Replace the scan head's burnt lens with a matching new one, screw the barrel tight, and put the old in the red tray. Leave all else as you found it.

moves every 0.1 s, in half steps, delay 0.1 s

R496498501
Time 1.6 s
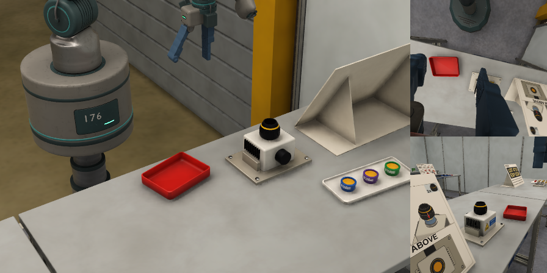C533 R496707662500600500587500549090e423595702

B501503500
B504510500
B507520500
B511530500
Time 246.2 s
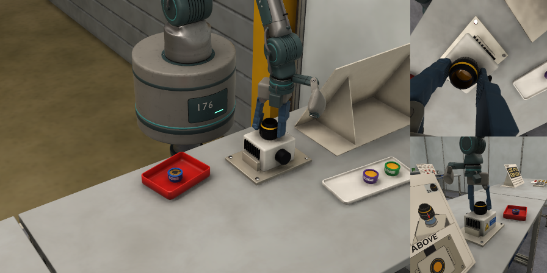C533 R546750630501600500586500450054e515610679

R485500493499534503500
R483500493501534502500
R483500493501536502500
R483500493501536502500
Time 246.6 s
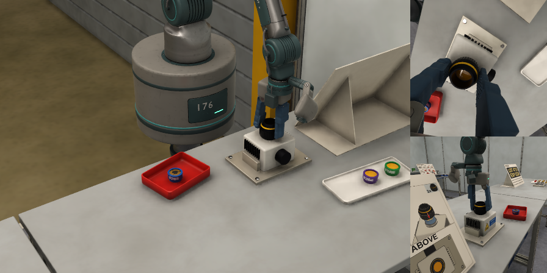C533 R545750629501600500570500428054e514610679

R483500493501534502500
R481502494501534502500
R481502494501534502500
R482502496501534502500
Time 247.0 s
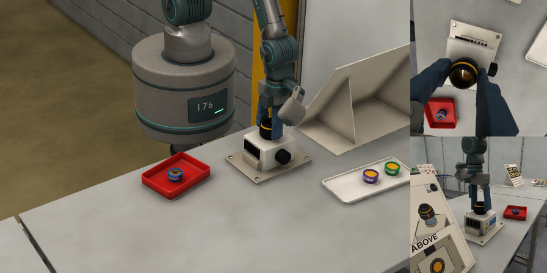C533 R543750627501600500544500410054e513610678

R480502496501534502500
R480502496501534502500
R480502496501534502500
R480502498501534502500
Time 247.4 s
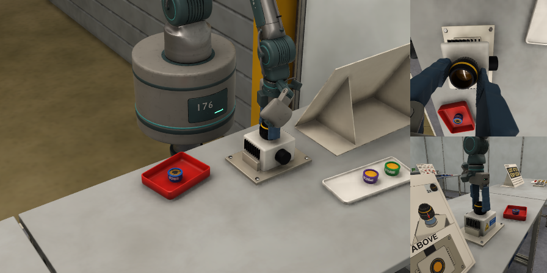C533 R542750627501600500522500402054e512610678

R478502499501536502500
R478502499501536502500
R478502499501534502500
R479502501501534502500
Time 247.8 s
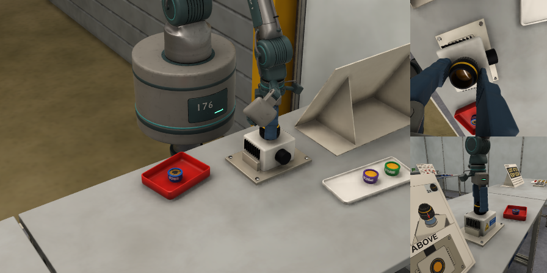C533 R540750627501600500494500400054e511610678

R479502501501534502500
R479502501501534502500
R480502503501534502500
R480502503501534502500
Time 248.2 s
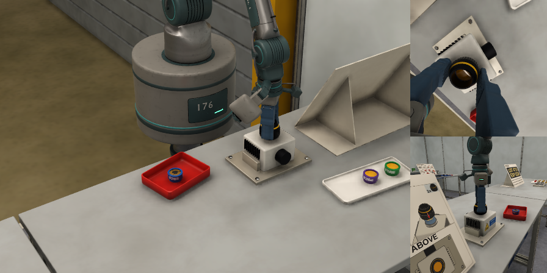C533 R538750627501600500467500405055e510610678

R480502503501534502500
R480502505501536502500
R480502505501536502500
R480502505501534502500
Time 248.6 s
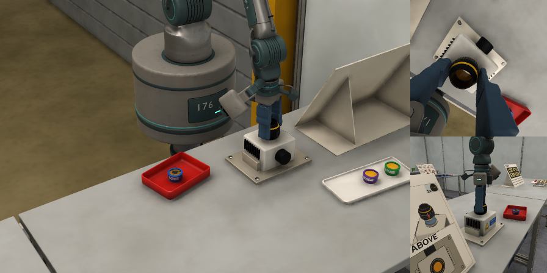C533 R536750628501600499443500418055e509609678

R480502505501534502500
R482502504501528502500
R484502503501520502500
hold
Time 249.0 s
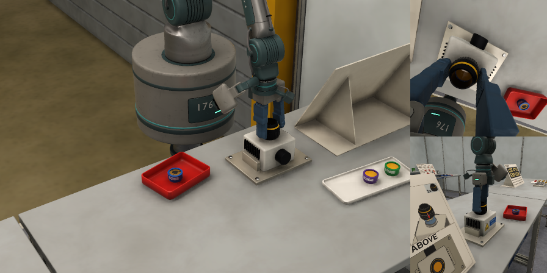C533 R535750629500600499424500435055e509608679

R487502500501504502500
hold
hold
hold
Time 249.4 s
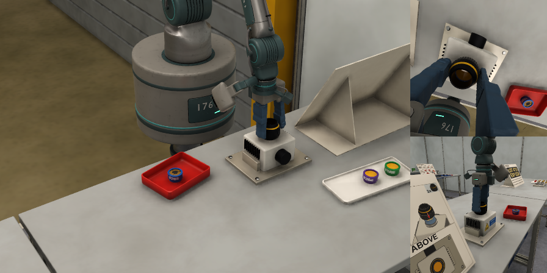C533 R535750629500600500422500438055e509608679

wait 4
R487500498
R487498498501500502515
R487498498501500502513
R489498499
R499498503500500500500
R501498502500498500500
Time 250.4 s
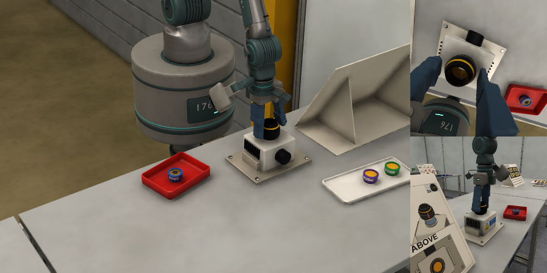C533 R533750629500600500422500438068e508608679

R499498498500492500500
R499498496500484500500
R501498496500476500500
R504498494500468500500
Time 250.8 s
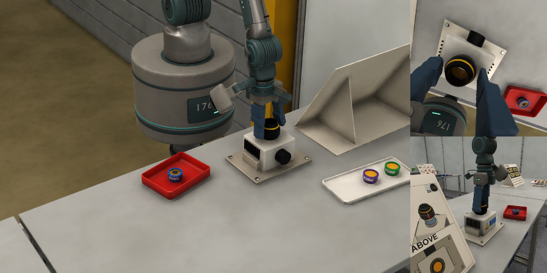C533 R533750628500600500428500431068e508609678

R507498496500464500500
R507498496500464500500
R507498496500466500500
R507498496497466499500
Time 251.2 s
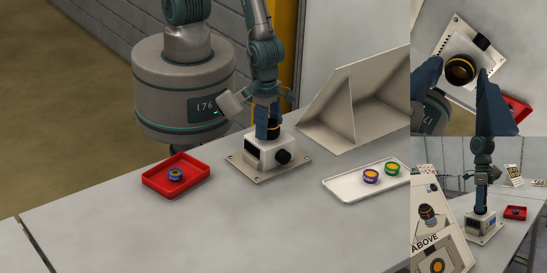C533 R535751627500600500446500416068e509609677

R507498496497464499500
R508496497500464500500
R509496497500466500500
R510498499500466500500
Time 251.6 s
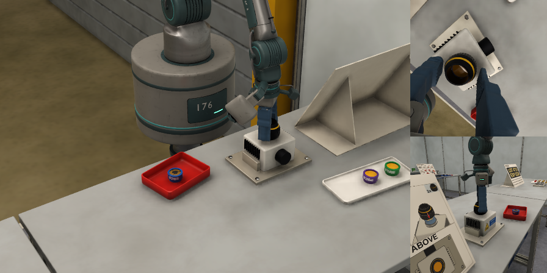C533 R536751626500600500470500404068e510610677

R509498501500464500500
R509498501500464500500
R509498501499464498500
R510498503499466498500
